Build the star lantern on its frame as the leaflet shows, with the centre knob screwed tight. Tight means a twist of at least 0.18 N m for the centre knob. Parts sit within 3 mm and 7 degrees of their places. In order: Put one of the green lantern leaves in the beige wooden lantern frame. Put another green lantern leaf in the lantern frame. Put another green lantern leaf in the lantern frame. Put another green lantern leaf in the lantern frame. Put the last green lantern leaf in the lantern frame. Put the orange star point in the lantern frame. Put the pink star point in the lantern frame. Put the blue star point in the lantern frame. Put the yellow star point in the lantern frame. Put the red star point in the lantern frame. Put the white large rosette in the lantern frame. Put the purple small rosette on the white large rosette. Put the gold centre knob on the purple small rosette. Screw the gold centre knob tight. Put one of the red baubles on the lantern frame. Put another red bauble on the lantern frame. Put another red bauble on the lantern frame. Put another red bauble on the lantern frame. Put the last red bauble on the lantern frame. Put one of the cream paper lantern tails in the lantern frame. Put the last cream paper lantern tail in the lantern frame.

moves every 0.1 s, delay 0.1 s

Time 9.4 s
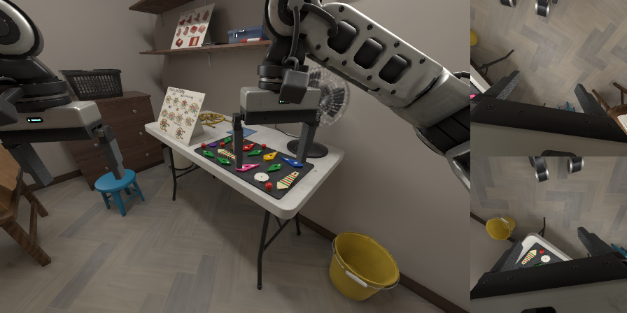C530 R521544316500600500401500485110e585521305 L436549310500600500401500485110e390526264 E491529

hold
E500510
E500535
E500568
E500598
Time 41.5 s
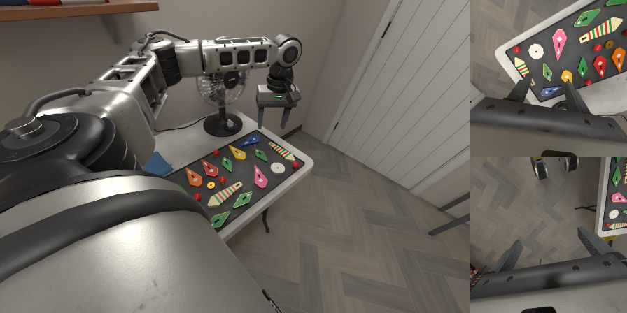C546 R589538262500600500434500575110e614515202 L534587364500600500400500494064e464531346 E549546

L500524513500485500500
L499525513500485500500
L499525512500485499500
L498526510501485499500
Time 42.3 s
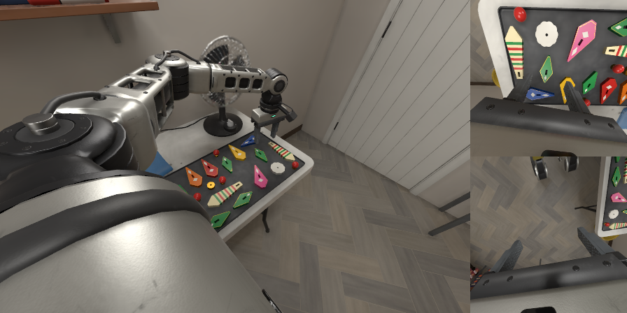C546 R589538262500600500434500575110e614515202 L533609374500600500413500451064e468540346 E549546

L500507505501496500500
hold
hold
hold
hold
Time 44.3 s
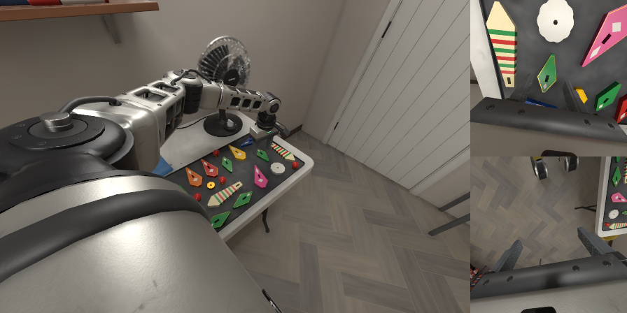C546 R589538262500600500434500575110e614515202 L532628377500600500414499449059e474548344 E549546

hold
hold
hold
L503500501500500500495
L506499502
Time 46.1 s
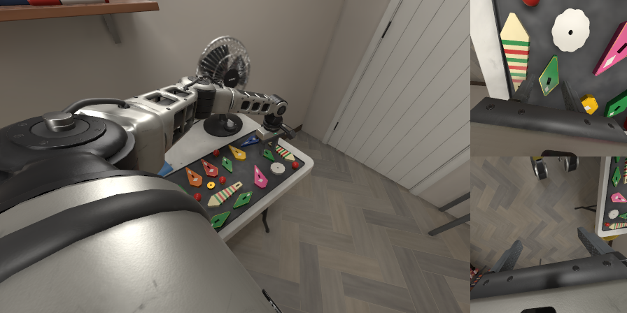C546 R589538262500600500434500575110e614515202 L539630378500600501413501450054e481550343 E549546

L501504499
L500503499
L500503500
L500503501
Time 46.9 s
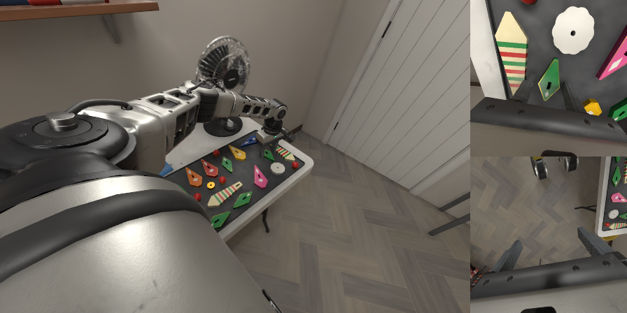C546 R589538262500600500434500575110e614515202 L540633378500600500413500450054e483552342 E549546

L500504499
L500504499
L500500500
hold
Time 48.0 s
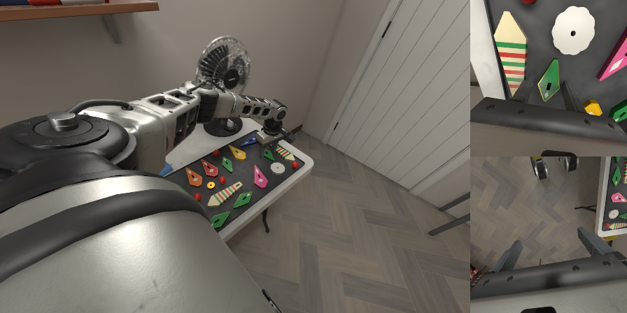C546 R589538262500600500434500575110e614515202 L540633378500600500413501450054e482552342 E549546

L500499500499499500500
L500499500499499500460
L500500500500500500460
L500500500500500500460
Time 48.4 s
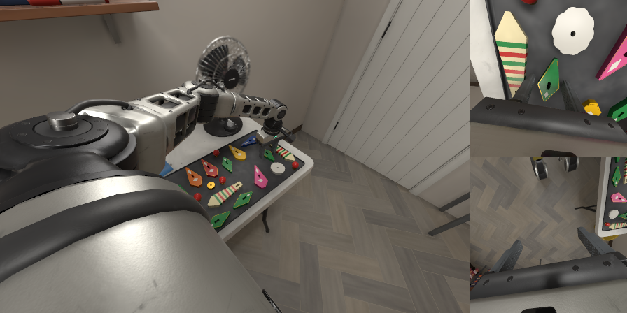C546 R589538262500600500434500575110e614515202 L540633378500600500414500450041e483552342 E549546

L500500500500500500490
L501500500500500500490
L501500500500500500490
L500500500
hold
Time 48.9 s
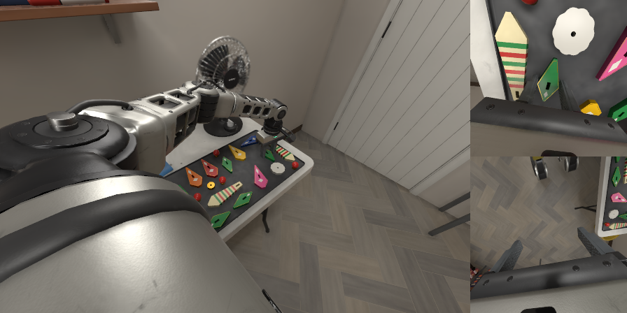C546 R589538262500600500434500575110e614515202 L540633378500600500414500450041e483552342 E549546

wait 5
L499500500
hold
hold
hold
L500496500
L500490500
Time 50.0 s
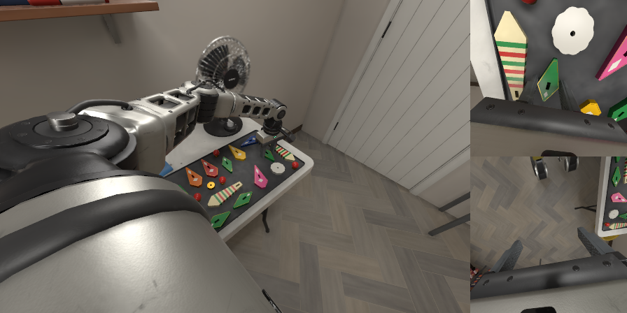C546 R589538262500600500434500575110e614515202 L540632378500600500414500450041e482551342 E549546

L500482500
L500477500
L500476500
L499478499
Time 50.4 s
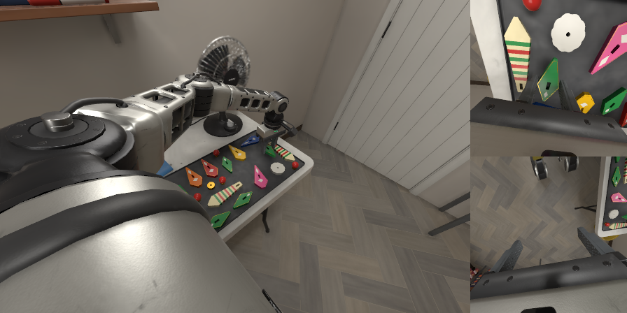C546 R589538262500600500434500575110e614515202 L540622378500600500414500450041e479547344 E549546

L499482499
L500487501
L500493500
L500498500
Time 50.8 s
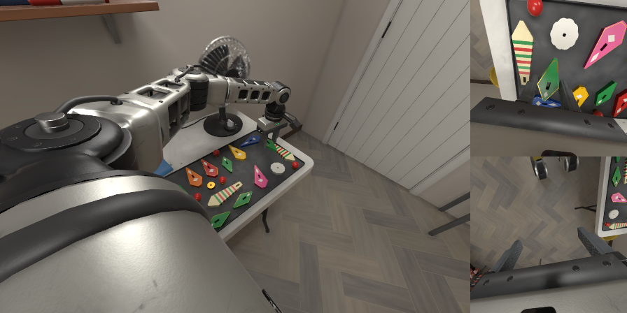C546 R589538262500600500434500575110e614515202 L539617378500600500414500450041e478545344 E549546

hold
hold
B499500501
B491500505
B476500514
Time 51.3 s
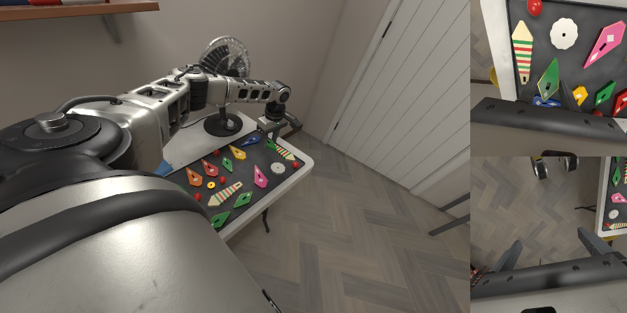C546 R589538262500600500434500575110e613515202 L539618378500600500414500450041e477545344 E549546

B461499523
B451499529
L499499500501500500500 B448499531
B452499529
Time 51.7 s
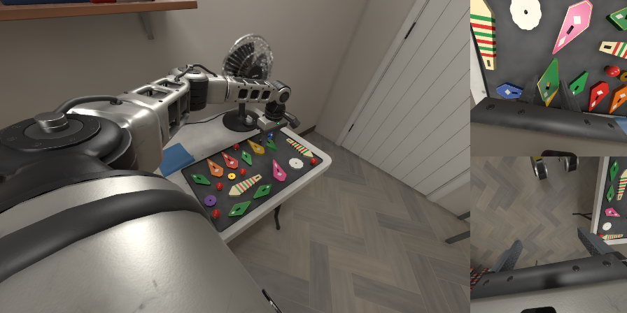C546 R589538262500600500434500575110e616515203 L539618378500600500414500450041e481545347 E549546

R500500501 L500500500 B462499523
B477499514
R502501501 L502501500
hold
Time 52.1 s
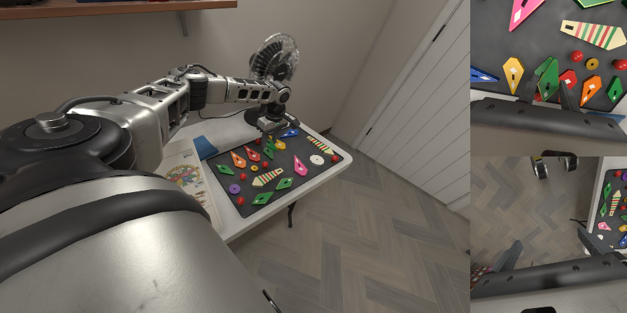C546 R589538262500600500434500575110e614515203 L540617378500600501414501450041e478545345 E549546

hold
hold
hold
hold
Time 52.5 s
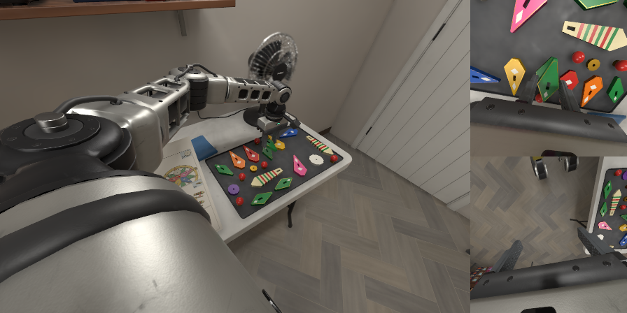C546 R589538262500600500434500575110e614515202 L539618378500600500414500450041e478545345 E549546

L491498500500501500500
L480496501500502500500
L469496502500502500500
L461496502499503500500
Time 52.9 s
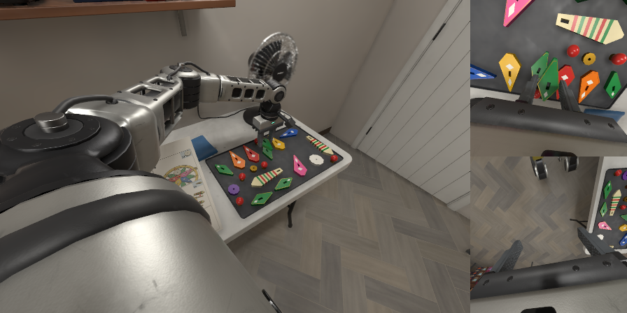C546 R589538262500600500434500575110e614515202 L531616378500600501413500452041e470544345 E549546

L457495502499504500500
L456493502500504500500
L455492500500503500500
L455492499499503500500
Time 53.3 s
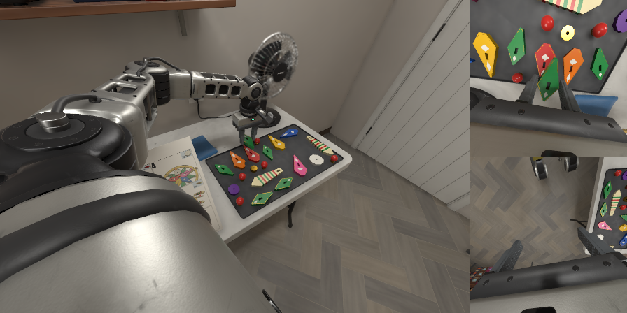C546 R589538262500600500434500575110e614515202 L510613379501600501410501457041e451541343 E549546

L455494500499504501500
L454495501499504501500
L455494500500503500500
L456493498500503500500
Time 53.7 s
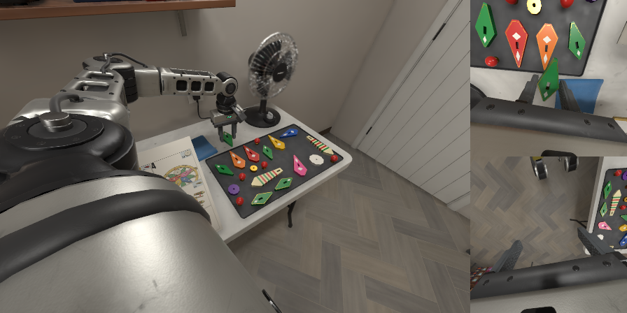C546 R589538262500600500434500575110e614515202 L492611379500600500408500461041e436537338 E549546

L457493498500503500500
L457494500500503500500
L457495499499504500500
L457495497499504501500
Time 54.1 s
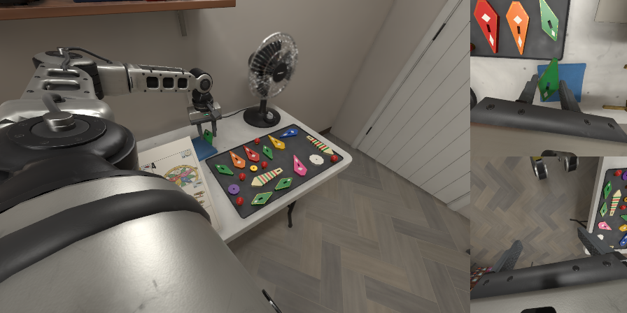C546 R589538262500600500434500575110e614515202 L473608378501600500406501466041e423533330 E549546

L457496492500503501500
L457497488500503500500e473492474
L456497485500503500500e475493473
L456496484500503500500e477492471
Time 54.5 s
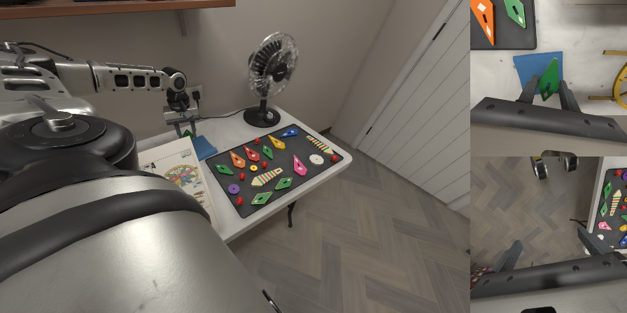C546 R589538262500600500434500575110e614515202 L452606373500600500404500472041e412529319 E549546

L458497483500502500500e479490470
L460497481499502500500e481491470
L460497479499503500500e483491469
L460498478500503500500e485491468
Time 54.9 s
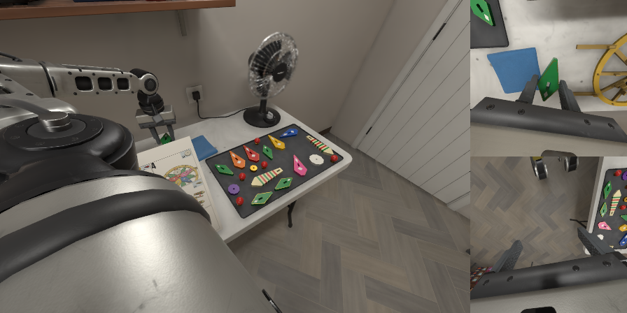C546 R589538262500600500434500575110e614514202 L434605364501600500403500476041e404525306 E549546

L461498477500502501500e486492467
L463498476500502501500e489493469
L470500480500502500500
L480500486
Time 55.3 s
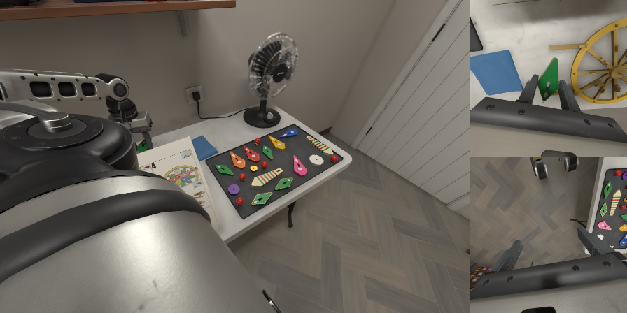C546 R589537262500600500434500575110e614515202 L420604356500600500402500478041e399522292 E549546

L490500493
hold
hold
L500500500
L498500500
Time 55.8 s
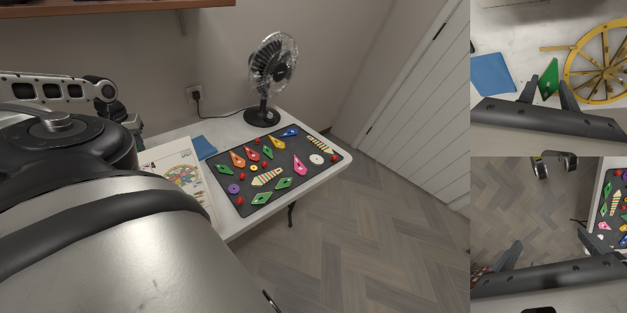C546 R589537262500600500434500575110e614515202 L418604354500600500402500478041e398521290 E549546

L492501501
L483503502500501500500
L473506502
L465508502
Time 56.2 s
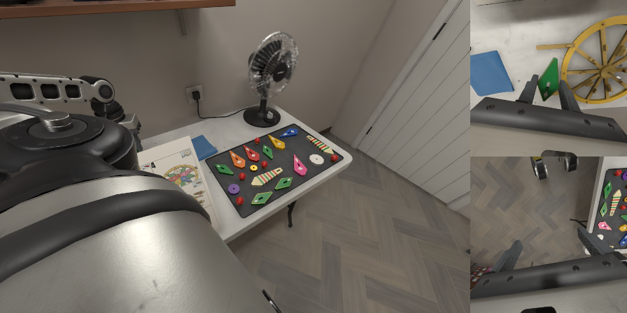C546 R589537262500600500434500575110e614515202 L413605354500600500402500479041e398522290 E549546

L463509502
L464509502
L464509502500501501500
L462509502
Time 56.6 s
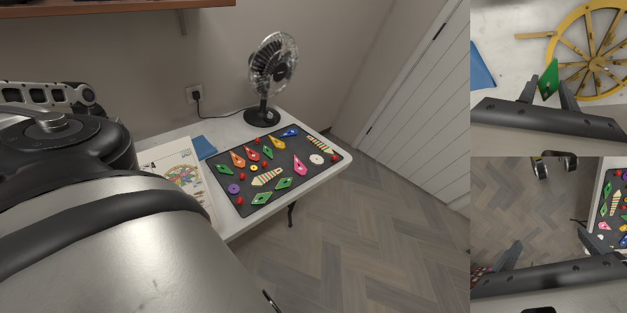C546 R589537262500600500434500575110e614515202 L397609355500600500402500480041e398525290 E549546

L460511503
L460512505500501500500
L461511504
L462510503
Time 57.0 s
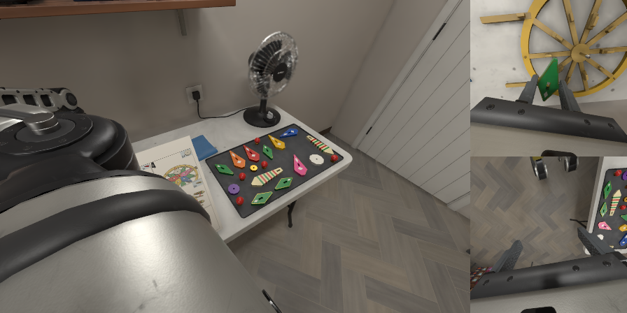C546 R589537262500600500434500575110e614515202 L377614357501600500402500481041e399531294 E549546

L469507502
L479504502
L489502500
hold
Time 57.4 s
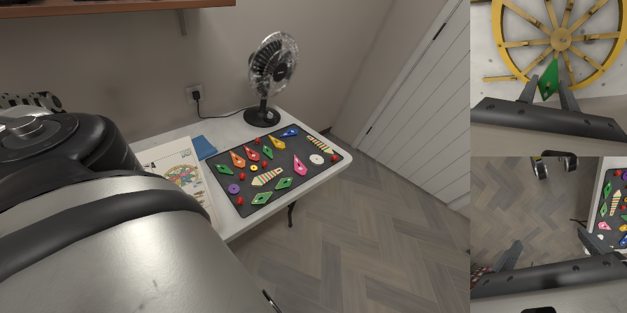C546 R589537262500600500434500575110e614515202 L368616358500600500402500481041e400536299 E549546

hold
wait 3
L501500501
hold
hold
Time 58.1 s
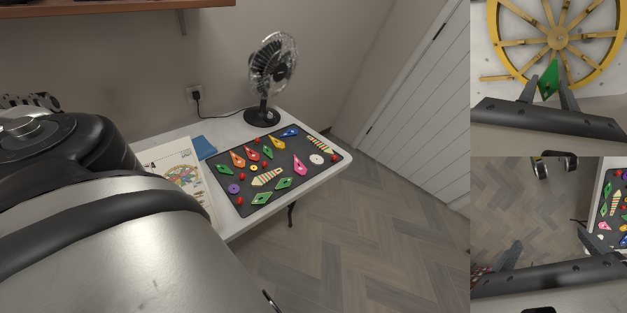C546 R589537262500600500434500575110e614515202 L368617358500600500402500481041e400536299 E549546

hold
L500503499
L501507499
L500512499
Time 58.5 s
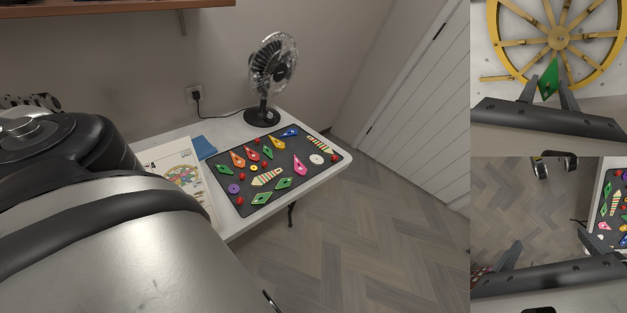C546 R589537262500600500434500575110e614515202 L368618357500600500402500481041e400536299 E549546

L500515500
L500516500
L500516499
L499513499
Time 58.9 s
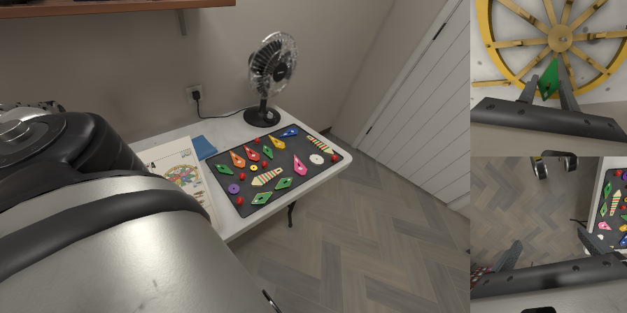C546 R589537262500600500434500575110e614515202 L368625357500600500402500481041e401541301 E549546

L499509500
L500505500
hold
hold
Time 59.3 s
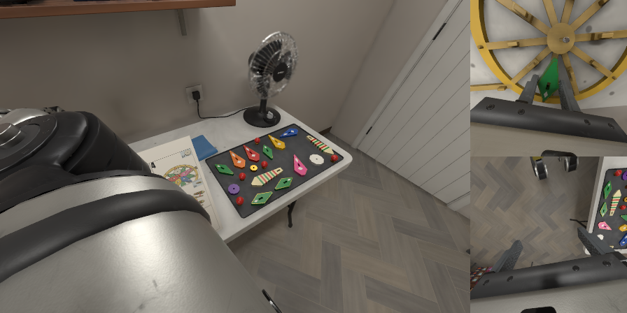C546 R589537262500600500434500575110e614515202 L368627357500600500402500481041e402542301 E549546

hold
L499500499
L499501499500499500500
L499501499
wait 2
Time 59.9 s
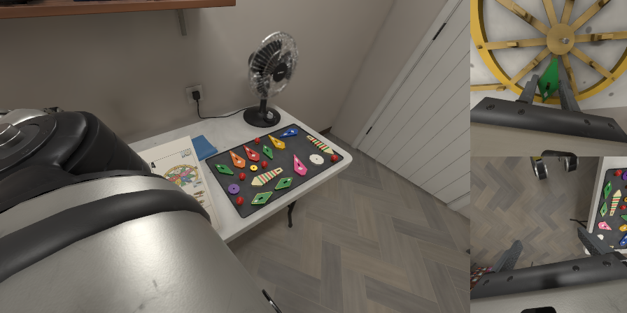C546 R589537262500600500434500575110e614515202 L367628357500600500402500480041e402543301 E549546

L500500499
hold
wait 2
L500501501
hold
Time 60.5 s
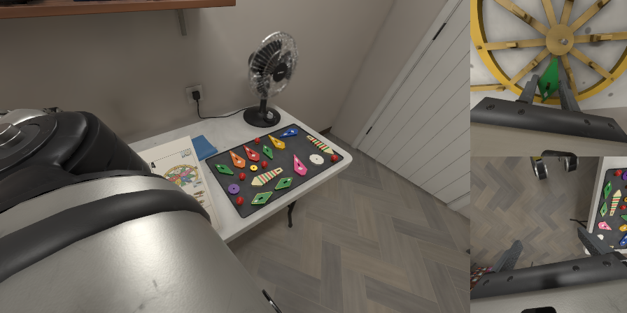C546 R589537262500600500434500575110e614515202 L367628357500600500402500480041e402543301 E549546

L501502501
L501504500
L500505500
L500505501e502508501
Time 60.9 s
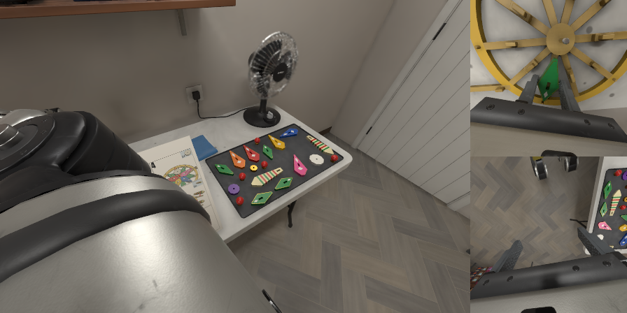C546 R589537262500600500434500575110e614515202 L367629357500600500402500480041e402544302 E549546

L499504501e502509500
L499504500500499500500e502508500
L499505500e502507499
L499505499e501506499
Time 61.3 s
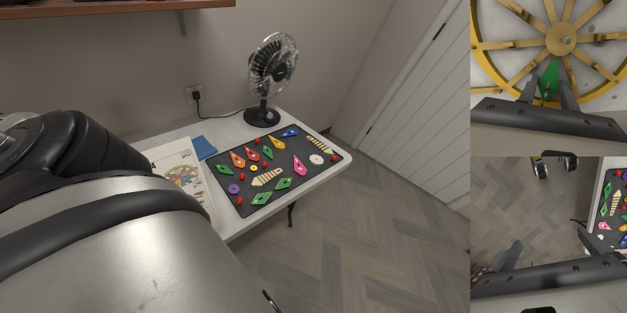C546 R589538262500600500434500575110e614515202 L367632357500600500402500480041e403548302 E549546

L500500500
hold
hold
hold
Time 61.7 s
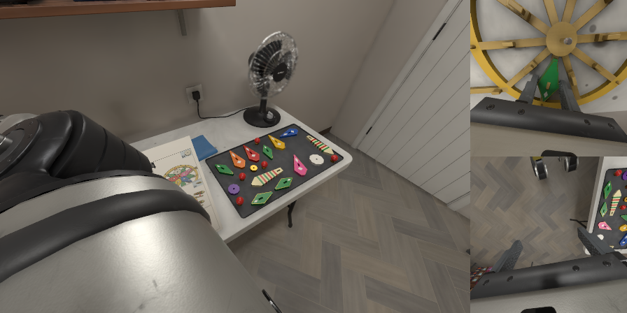C546 R589537262500600500434500575110e614515202 L367631357500600500402500479041e403548301 E549546

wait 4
L501501500
L501502500
Le501505499
hold
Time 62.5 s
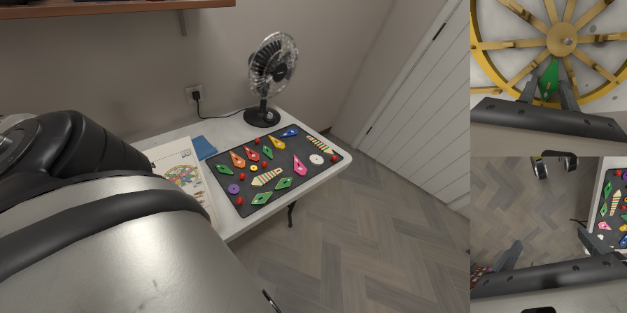C546 R589538262500600500434500575110e614515202 L367632357500600500402500479041e403549301 E549546

L501503500
hold
L501504500
hold
L500501500
hold
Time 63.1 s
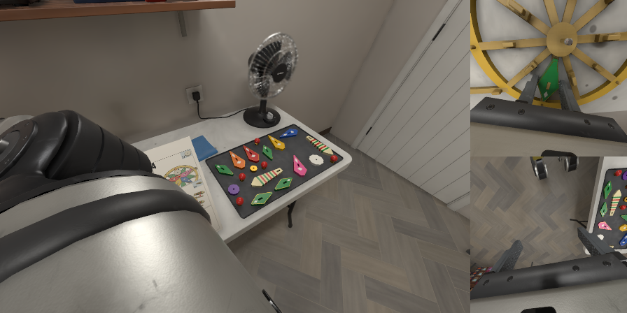C546 R589538262500600500434500575110e614515202 L367632357500600500402500479041e403549301 E549546

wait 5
L500500500
L500499500
L500498500
L500497500
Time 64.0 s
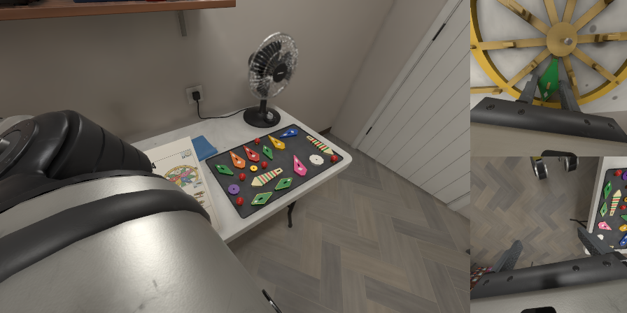C546 R589538262500600500434500575110e614515202 L367631357500600500402500479041e403549301 E549546

hold
hold
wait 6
L501502500
L501504500
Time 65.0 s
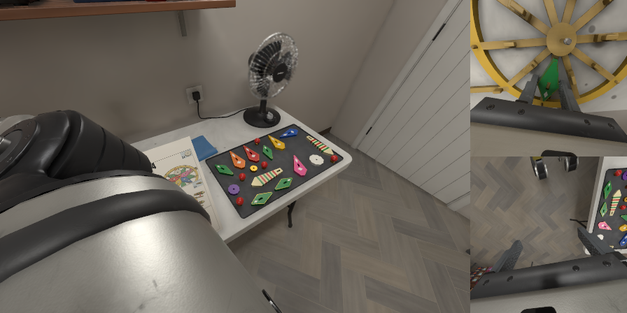C546 R589538262500600500434500575110e614515202 L367631357500600500402500479041e403549301 E549546

L500504500
L499503500
L499505500
L499507500
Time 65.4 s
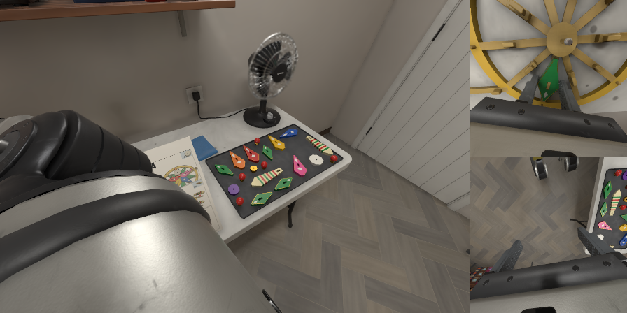C546 R589538262500600500434500575110e613515203 L367632357500600500402500479041e403550302 E549546

L499509500e503510500
L498510500e503511500
L498511500e503510500
L499502501
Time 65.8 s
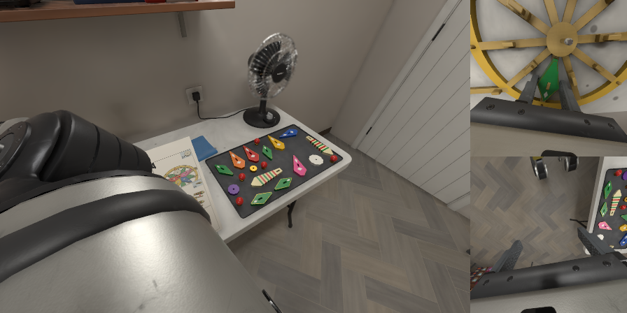C546 R589538262500600500434500575110e613515203 L367632358500600500402500480041e404552302 E549546

hold
hold
hold
hold
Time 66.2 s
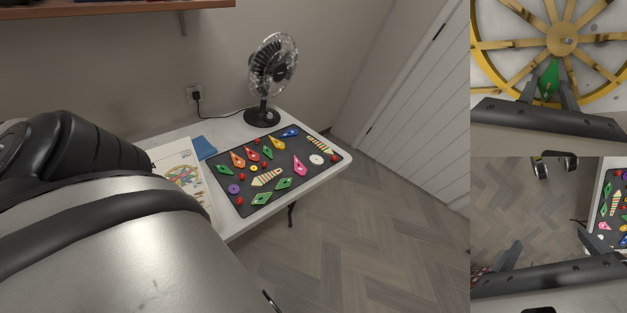C546 R589538262500600500434500575110e614515202 L367632357500600500402500480041e404552301 E549546

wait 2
L499500499
hold
L499498499
L500497499
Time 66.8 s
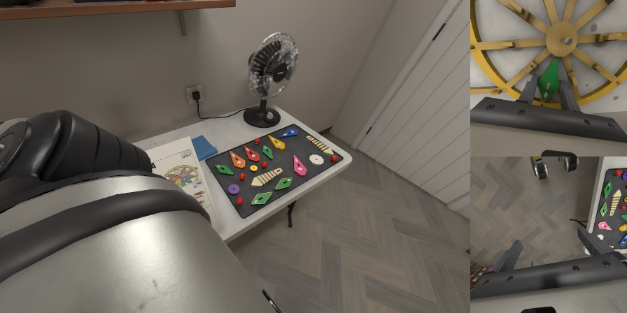C546 R589538262500600500434500575110e614515202 L367631357500600500402500479041e404551300 E549546

hold
L500499500
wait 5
L500501500
L501503500
